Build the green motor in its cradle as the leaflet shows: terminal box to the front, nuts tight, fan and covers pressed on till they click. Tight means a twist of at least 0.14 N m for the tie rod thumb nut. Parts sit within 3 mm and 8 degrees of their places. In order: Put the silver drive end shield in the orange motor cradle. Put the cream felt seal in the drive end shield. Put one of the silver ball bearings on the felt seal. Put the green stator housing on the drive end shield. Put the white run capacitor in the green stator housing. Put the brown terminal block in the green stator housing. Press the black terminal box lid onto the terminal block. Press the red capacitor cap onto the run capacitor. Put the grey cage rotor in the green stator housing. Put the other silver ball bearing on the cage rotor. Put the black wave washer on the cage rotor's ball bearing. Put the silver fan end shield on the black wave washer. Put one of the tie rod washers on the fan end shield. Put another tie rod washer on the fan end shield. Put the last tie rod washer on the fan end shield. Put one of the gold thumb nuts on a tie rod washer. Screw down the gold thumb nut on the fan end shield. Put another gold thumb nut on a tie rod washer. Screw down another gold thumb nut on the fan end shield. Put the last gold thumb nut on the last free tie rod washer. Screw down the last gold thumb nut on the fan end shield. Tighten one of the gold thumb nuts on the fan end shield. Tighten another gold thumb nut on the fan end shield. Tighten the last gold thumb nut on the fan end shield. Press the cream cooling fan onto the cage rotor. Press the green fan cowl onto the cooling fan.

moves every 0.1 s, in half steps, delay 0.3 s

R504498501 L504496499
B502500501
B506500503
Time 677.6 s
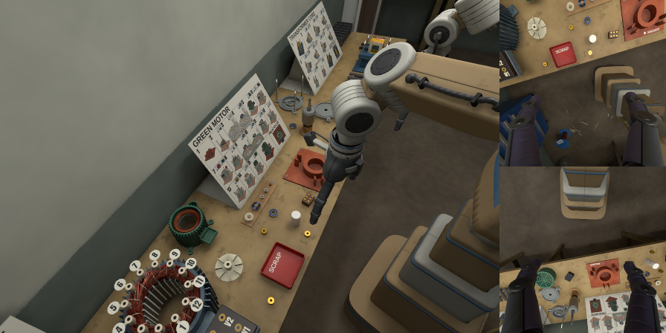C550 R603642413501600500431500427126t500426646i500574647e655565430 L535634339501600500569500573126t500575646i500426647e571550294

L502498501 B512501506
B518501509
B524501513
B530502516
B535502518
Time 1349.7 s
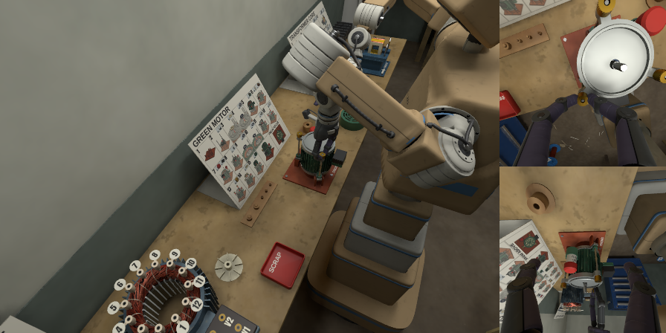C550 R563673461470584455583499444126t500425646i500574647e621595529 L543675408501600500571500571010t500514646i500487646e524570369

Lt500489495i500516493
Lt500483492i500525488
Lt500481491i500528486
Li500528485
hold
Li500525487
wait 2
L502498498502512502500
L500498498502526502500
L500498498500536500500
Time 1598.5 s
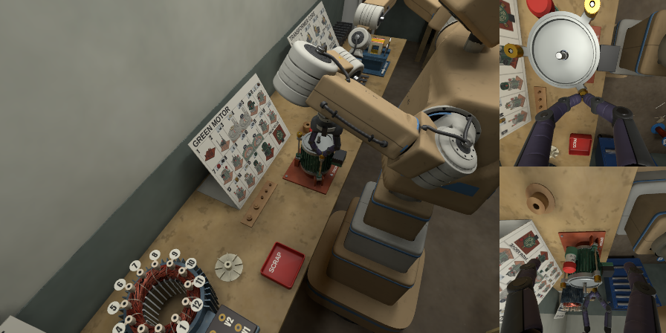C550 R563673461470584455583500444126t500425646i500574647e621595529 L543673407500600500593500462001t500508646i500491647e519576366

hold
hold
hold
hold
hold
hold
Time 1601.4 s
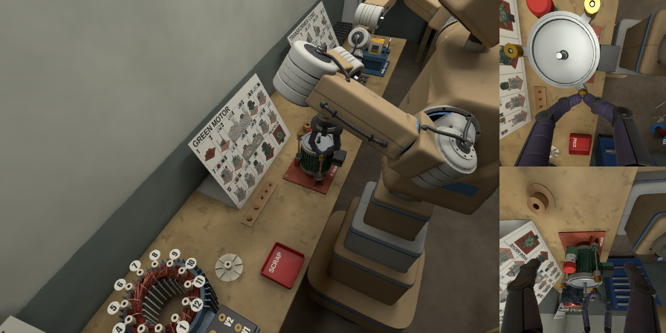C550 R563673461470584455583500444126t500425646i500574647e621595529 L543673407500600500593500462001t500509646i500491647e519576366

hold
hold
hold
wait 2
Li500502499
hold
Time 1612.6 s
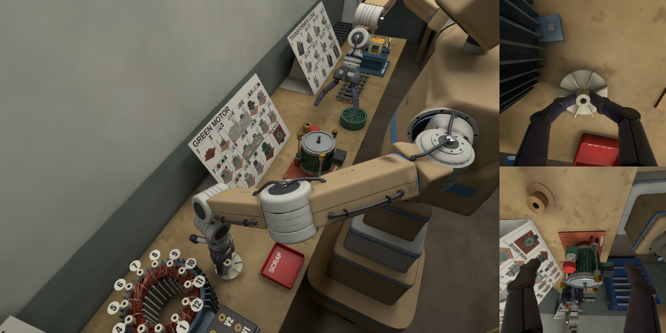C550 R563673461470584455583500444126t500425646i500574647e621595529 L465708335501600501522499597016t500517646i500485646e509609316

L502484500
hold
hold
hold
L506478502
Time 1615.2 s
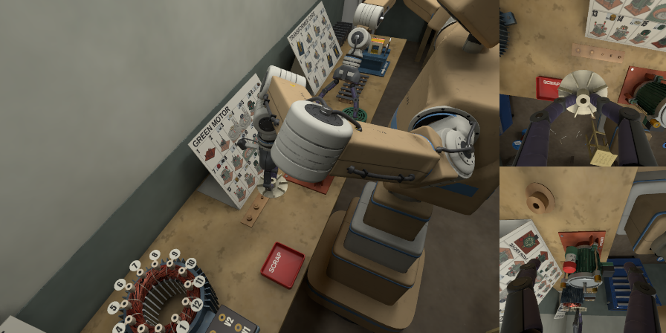C550 R563673461470584455583500444126t500425646i500574647e621595529 L503660374500600500532500595016t500517646i500485646e517573323

L559494571
L559498573500506500500
L557502573e511494578
L555502571502506498500e515494576
L555500569
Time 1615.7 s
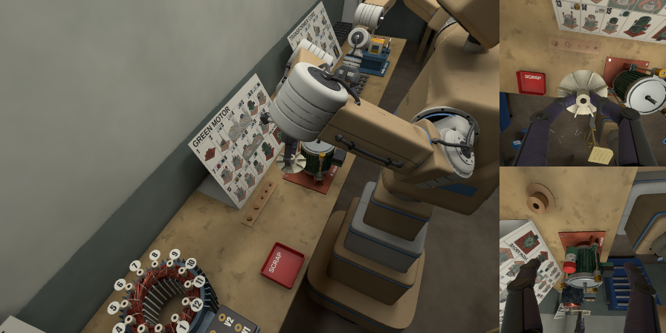C550 R563673461470584455583500444126t500425646i500574647e621595529 L519657393500600500536500593016t500517646i500485646e518569344

L555500567502504500500
L555502569502506500500
L553502569502506500500
L547508559
L537516545502502500500
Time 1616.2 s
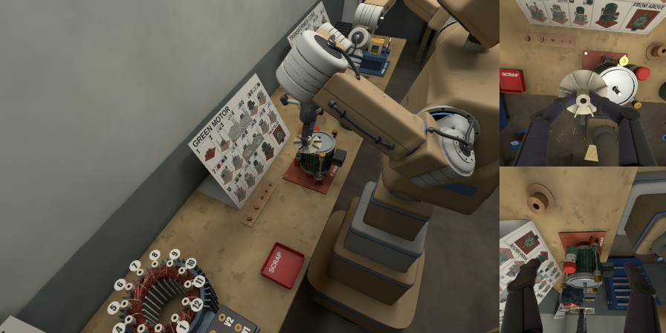C550 R563673461470584455583500444126t500425646i500574647e621595529 L533658412500600500540500592016t500517646i500485646e523568364

L522524526
L512524512
L506514502
hold
L502498496
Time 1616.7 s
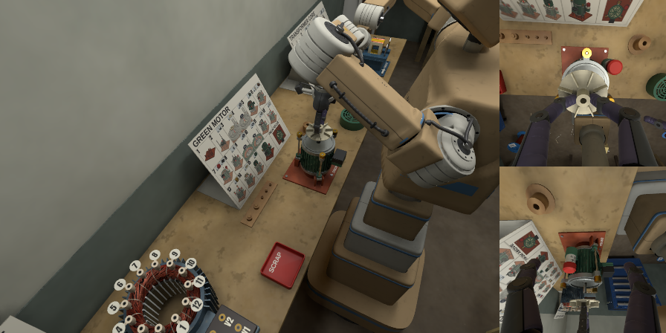C550 R563673461470584455583500444126t500425646i500574647e621595529 L543662425501600500542500591016t500517646i500485646e527572376

hold
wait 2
Lt500494498i500507498
hold
L500498494
L498498492
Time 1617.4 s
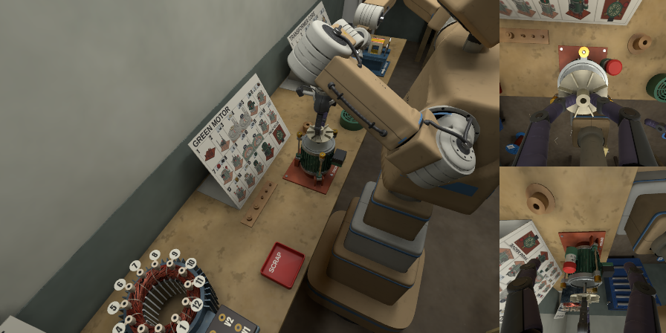C550 R563673461470584455583499444126t500425646i500574647e621595529 L543663425501600500542499591016t500517646i500485646e527572376

hold
hold
hold
L502502498
L502506500
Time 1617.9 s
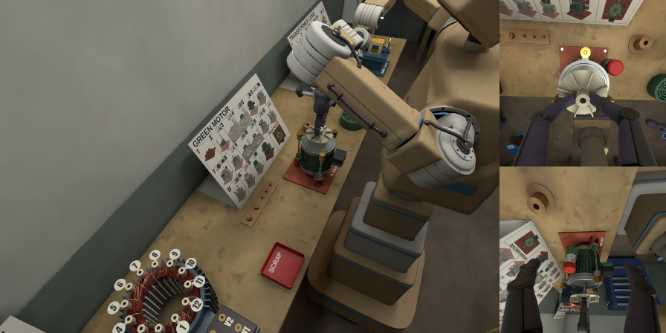C550 R563673461470584455583499444126t500425646i500574647e621595529 L543663425501600501542499591016t500517646i500484647e527572376

L502506500
L502506498
hold
hold
hold
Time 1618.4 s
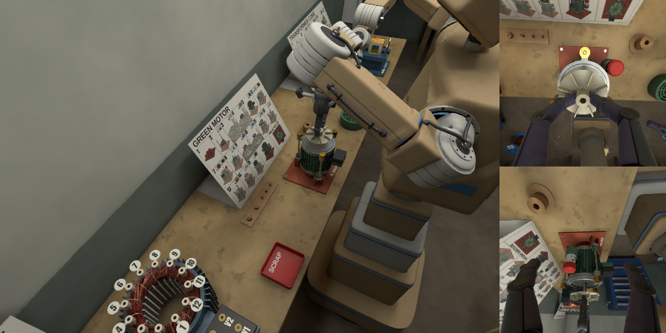C550 R563673461470584455583499444126t500425646i500574647e621595529 L543665425501600500542499591016t500517646i500484647e527573376

hold
hold
L502498500
hold
hold
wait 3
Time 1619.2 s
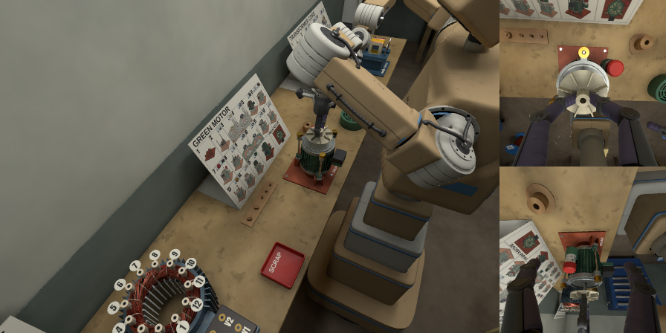C550 R563673461470584455583499444126t500425646i500574647e621595529 L543665425501600500542499591016t500517646i500484647e527574377

hold
L502500496
L502502496
L502504498
L502504498
L502502498
L502502496
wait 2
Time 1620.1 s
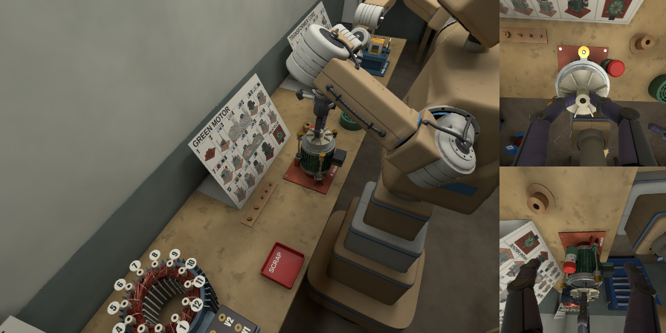C550 R563673461470584455583499444126t500425646i500574647e621595529 L543667425501600500542499591016t500517646i500484647e527574377

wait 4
L502502498
L502506496
L500506496
L500506498
L500506498
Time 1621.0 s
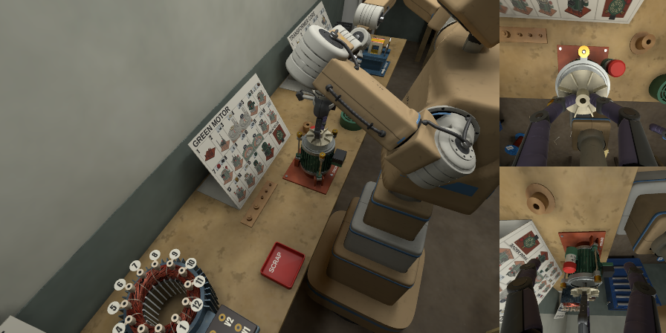C550 R563673461470584455583500444126t500425646i500574647e621595529 L543667425501600500542499591016t500517646i500484647e526575377

L500506496
L500506496
L502506498
L502504498
hold
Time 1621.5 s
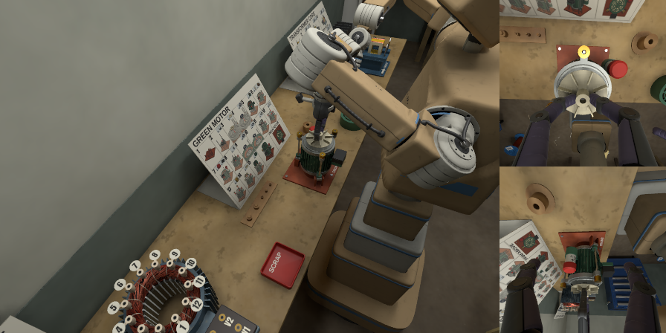C550 R563673461470584455583500444126t500425646i500574647e621595529 L543670425501600500542499591016t500517646i500484647e526576378

hold
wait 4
L502502498
L502504498
L500504496
L500506496
